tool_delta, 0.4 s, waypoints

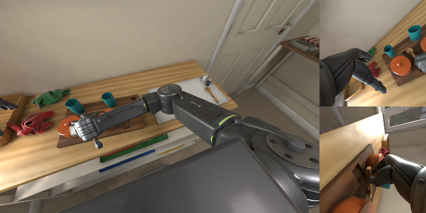R -346 480 206, -15 82 55, -96 0 -27, 1, tips 15 30 105, 13 50 106, 6 38 54, -8 36 48, -18 35 44. L -476 294 157, 0 100 0, 34 0 -94, 81, tips 13 10 103, 18 -89 104, 3 -90 105, -11 -90 102, -24 -88 86. Base. Head -20 55. Camera 1404, 0 82 57, 100 0 0

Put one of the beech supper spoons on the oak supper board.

R500503505496500495499t500507498i501492498m500500500r500500499l500500500 L500500500 B500500500 E501500
